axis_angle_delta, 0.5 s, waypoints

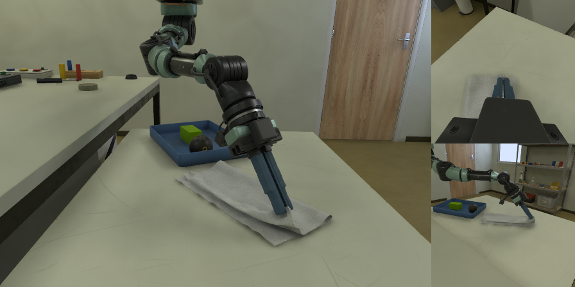R 738 220 769, 51 37 -78, 50 -86 -8, 3. Camera 1189 103 1019, -95 2 -32, 1 100 2

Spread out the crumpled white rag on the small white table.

position: -6.5 5.2 3.7; rotation: -0.49 0.86 -0.12 16.5; gripper: 0.5
